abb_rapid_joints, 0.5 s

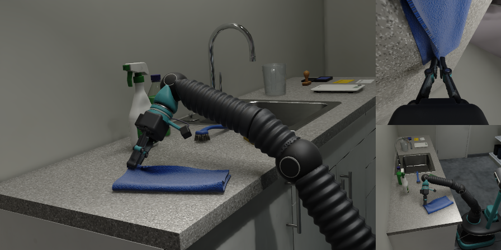R joints 3 28 42 43 99 -2, 668 126 949, 14 67 -73, -23 74 63, 4. Torso joints 141. Camera -111 993 1282, 56 -80 -21, -83 -56 -8
MoveAbsJ [3.0,27.8,42.3,43.2,98.8,-2.2], vmax, fine, tool0;
g_MoveTo 4.0;
Set_torso [141.2];

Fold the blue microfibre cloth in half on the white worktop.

MoveAbsJ [3.4,27.6,43.7,43.6,97.7,-3.2], vmax, fine, tool0;
g_MoveTo 26.2;
